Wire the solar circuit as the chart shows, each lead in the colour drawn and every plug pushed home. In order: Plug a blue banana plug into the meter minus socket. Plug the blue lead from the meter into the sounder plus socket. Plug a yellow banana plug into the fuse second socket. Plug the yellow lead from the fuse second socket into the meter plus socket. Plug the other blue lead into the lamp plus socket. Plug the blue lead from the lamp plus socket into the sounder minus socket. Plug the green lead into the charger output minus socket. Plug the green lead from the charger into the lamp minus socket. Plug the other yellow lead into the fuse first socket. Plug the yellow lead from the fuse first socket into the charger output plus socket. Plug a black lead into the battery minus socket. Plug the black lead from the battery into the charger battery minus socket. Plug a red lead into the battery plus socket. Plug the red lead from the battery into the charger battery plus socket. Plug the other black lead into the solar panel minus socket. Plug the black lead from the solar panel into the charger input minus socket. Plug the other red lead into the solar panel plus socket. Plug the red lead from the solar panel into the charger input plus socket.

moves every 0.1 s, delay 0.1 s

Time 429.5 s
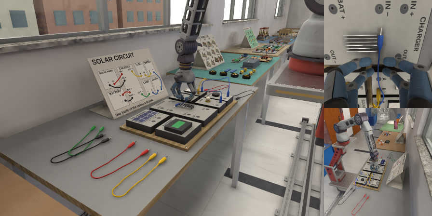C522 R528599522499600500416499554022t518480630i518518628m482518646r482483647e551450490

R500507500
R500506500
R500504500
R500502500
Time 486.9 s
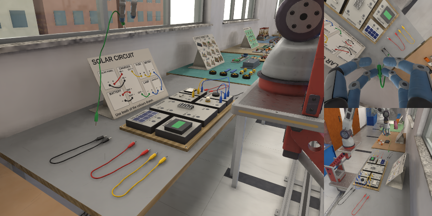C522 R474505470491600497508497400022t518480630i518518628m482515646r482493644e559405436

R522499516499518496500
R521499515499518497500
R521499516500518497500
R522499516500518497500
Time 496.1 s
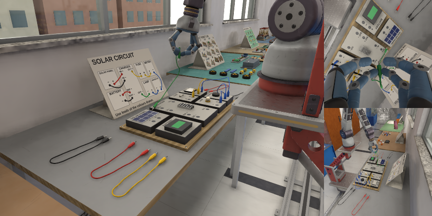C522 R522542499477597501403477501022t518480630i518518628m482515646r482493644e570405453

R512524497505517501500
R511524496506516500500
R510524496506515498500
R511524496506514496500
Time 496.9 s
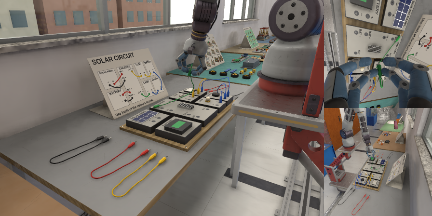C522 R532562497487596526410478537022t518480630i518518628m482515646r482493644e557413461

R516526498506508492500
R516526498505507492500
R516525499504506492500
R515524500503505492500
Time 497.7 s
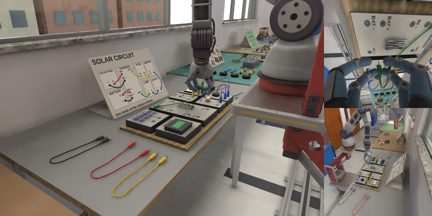C522 R546582496513592538414491551022t518480630i518518628m482515646r482493644e537432473

R512519497502502495500
R509517498
R505515498501501498500
R502512499
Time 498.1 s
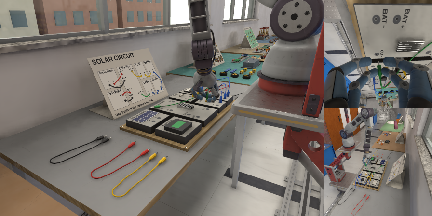C522 R551590496519590539415495553022t518480630i518518628m482515646r482493644e531440477

R500510499
R500507501
R500504500
hold
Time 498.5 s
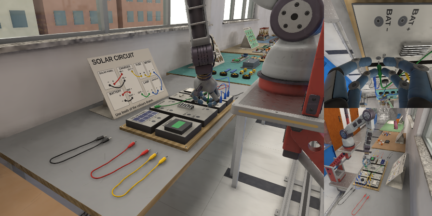C522 R551594496520590540416496553022t518480630i518518628m482515646r482493644e529444479

hold
hold
hold
hold
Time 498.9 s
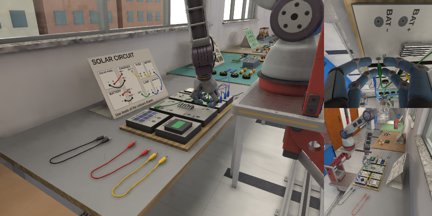C522 R551594495520590540415496553022t518480630i518518628m482515646r482493644e529444479

hold
hold
hold
R500502500500500501500
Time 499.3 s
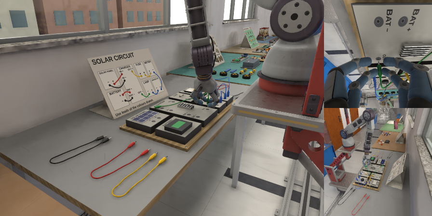C522 R551594495520590540415496553022t518480630i518518628m482515646r482493644e529444479

R500503500
R500504500501500501500
R500503500501500501500
R500503500
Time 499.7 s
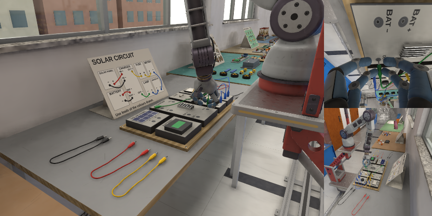C522 R551595495519590540416494553022t518480630i518518628m482515646r482493644e529445480

R501502500
R500503500
hold
R499502501
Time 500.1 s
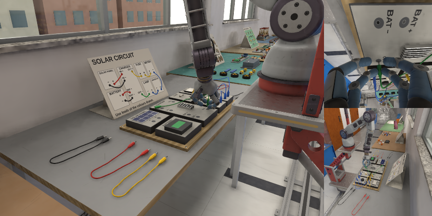C522 R551596495519590540416494553022t518480630i518518628m482515646r482493644e528447480

R500502501
R500503500
R500503500
hold
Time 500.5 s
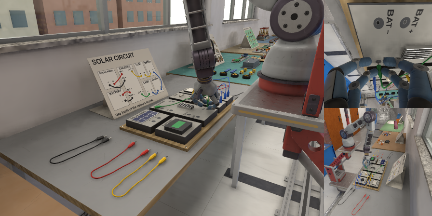C522 R551597496519590540416494553022t518480630i518518628m482515646r482493644e528447481

hold
R500502500
R500503500
R500504500
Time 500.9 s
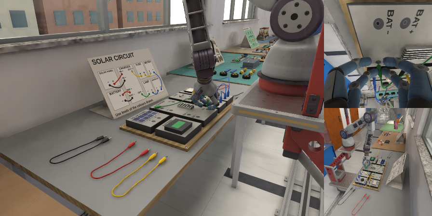C522 R551597496519589541416494553022t518480630i518518628m482515646r482493643e527448481

R500504500
R500505500
R500504500
R500503500
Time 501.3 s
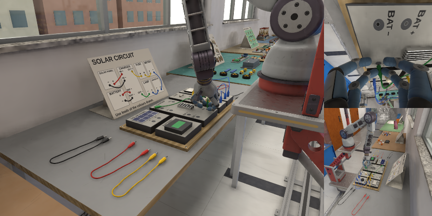C522 R551598496519589541416494553022t518480630i518518628m482515646r482493643e527449481

hold
hold
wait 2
Rm500506500r500492500
Rm500509500r500493499
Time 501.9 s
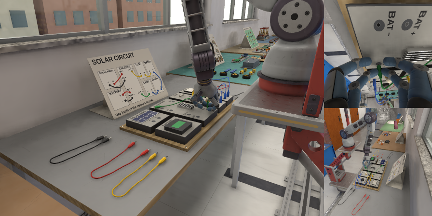C522 R551598495519589541416493553022t518480630i518518628m482515646r482493643e527449481

Rr500493499
Rm500504500r500491500
Rm500498500r500493503
Rm500496500r500497503
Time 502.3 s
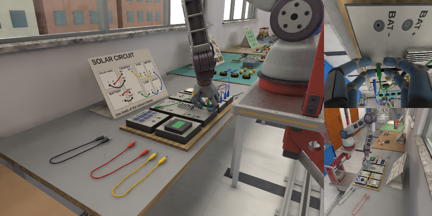C522 R551599496519590540416494553022t518480630i518518628m482522646r482484643e527450482

hold
Rr500501502
Rm500499501r500501501
hold
hold
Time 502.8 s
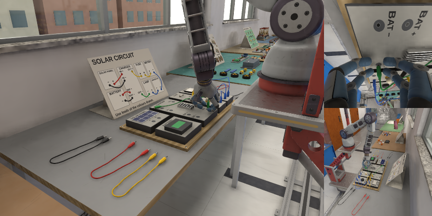C522 R551599496519590540416494553022t518480631i518518628m482519647r482482646e527450482

R500498500499500500500m500499500
R500496501497500500500
R500493501495500499500
R500492502494500499500
R500492501494500499500
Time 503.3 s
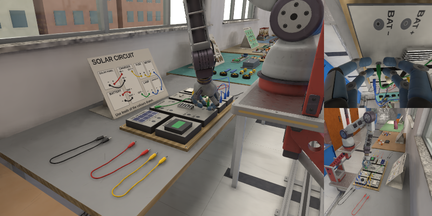C522 R551597496519591536415497553022t518480631i518518628m482518647r482482646e530445482

R500494501496500500500
R499497501498500500500
hold
hold
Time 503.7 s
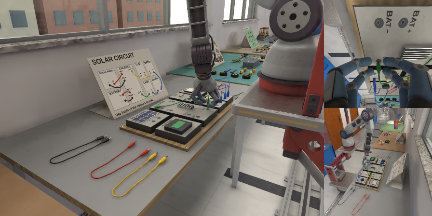C522 R551595496520593532415500553022t518480630i518518628m482518647r482482646e533443482

hold
Rm500492500r500508501
Rm500490499r500509500
Rm500490499r500510499
Rm500493498r500507498
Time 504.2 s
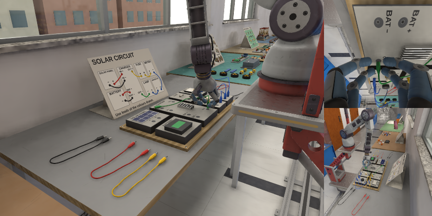C522 R551595496520593532416500554022t518480630i518518628m482512647r482488647e533443482

Rm500490497r500509497
Rm500488496r500513496
Rm500487495r500513495
Rm500486494r500514494
Rm500485493r500515493
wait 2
R500501500
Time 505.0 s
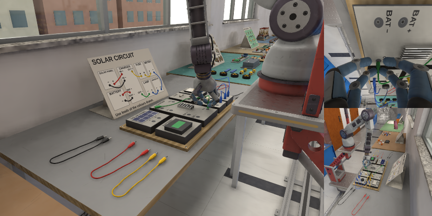C522 R551595496520593532416500553022t518480630i518518628m482510647r482490647e533443482

R500503500
R500504500
R500505500
R500505500
R500505500m500495498r500505498
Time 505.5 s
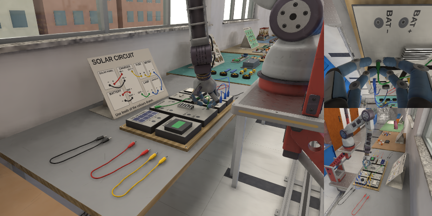C522 R551596496520593532416500554022t518480630i518518628m482510647r482490647e532444482

R500506500m500491497r500509497
R500506500m500488496r500512496
R501506500r500514495
R501505501m500487495r500514494
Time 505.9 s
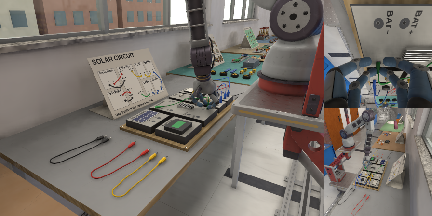C522 R551597496520593532416500553022t518480630i518518628m482510647r482490647e532445483

R500505501r500515494
hold
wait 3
R500502500
R500500501
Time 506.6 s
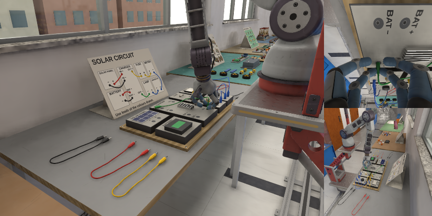C522 R551597496520592532416500554022t518480630i518518628m482510646r482490647e531445482

R500498501
R500495500
Rm500495498r500506498
Rm500492497r500509497
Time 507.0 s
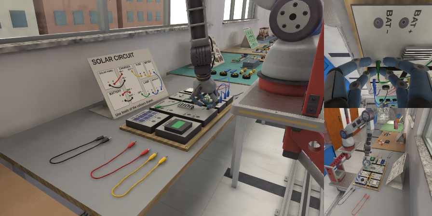C522 R551596496520593532416500554022t518480631i518518628m482510647r482491647e533443482

R500499501m500489496r500511495
Rm500486495r500513494
Rm500486494r500515493
R500500500m500507499r500494499
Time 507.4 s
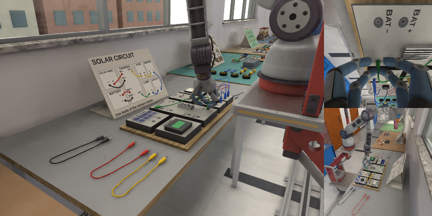C522 R551596496520593531416500554022t518480631i518518628m482509647r482491647e533443482

Rr500493499
Rr500493499
Rm500509500r500491500
Rm500504501r500495501
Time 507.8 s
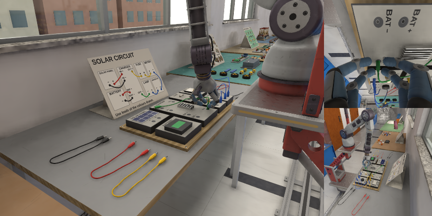C522 R551596496520593532416500554022t518480631i518518628m482516646r482484646e533443482

Rr500498501
Rr500501501
Rm500499500
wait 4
R499496498
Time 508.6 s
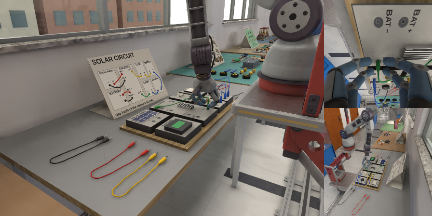C522 R551596496520593532416500554022t518480631i518518628m482518647r482482647e533443482

R497491496
R495484493
R492480493499501501500
R487478493496503505500
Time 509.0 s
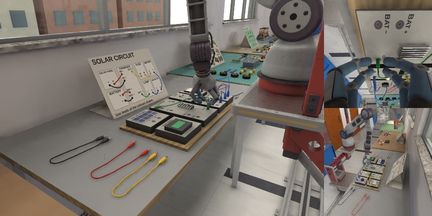C522 R549590494519593531416500554022t518480631i518518628m482518647r482482647e534437477

R481479495493506509500
R479483498491507512500
R477487501490507513500
R478490504489507514500
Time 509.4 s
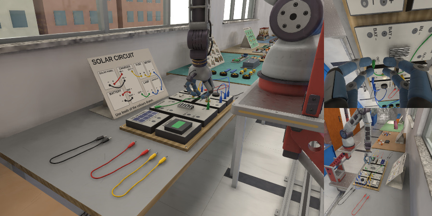C522 R541583492508598519421494561022t518480630i518518628m482518647r482482647e543428473

R478490504489506514500
R479489504488506513500
R477489504489505514500
R478490504489505514500
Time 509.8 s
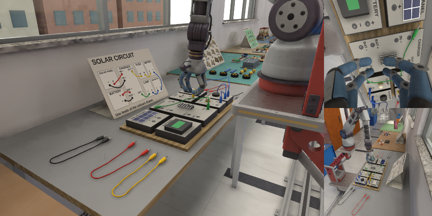C522 R531579493491600503428491569022t518480630i518518628m482518647r482482647e550424475

R478491505489504514500
R479492505488504514500
R480494505488504514500
R481498506487505514500
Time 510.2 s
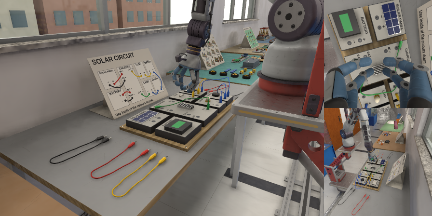C522 R522576494472595489434489575022t518480630i518518628m482518647r482482647e554425480

R483502507487505513500
R483505509487505513500
R483506509487505514500
R483507510487505514500
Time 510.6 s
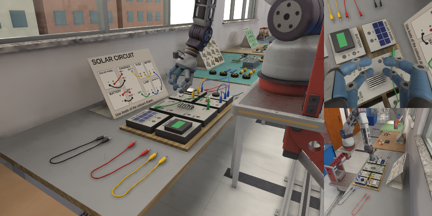C522 R514577497454585475442493581022t518480630i518518628m482518647r482482647e556433489

R483507510488505514500
R483508509488505515500
R483509509489505515500
R483509509489504515500
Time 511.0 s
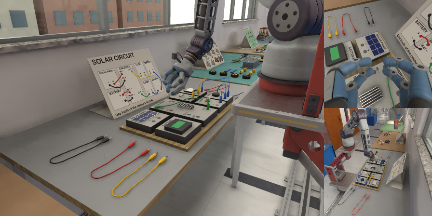C522 R507579500437569465449496586022t518480630i518518628m482518647r482482647e557445500

R483508509489504516500
R484510509489504516500
R485513509491504516500
R489516508493503513500
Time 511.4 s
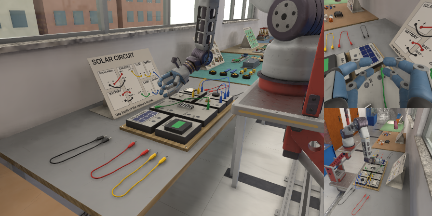C522 R500583504422549460454499589022t518480630i518518628m482518647r482482647e557460510

R493517506495503509500
R496516503497502506500
R498514501
hold
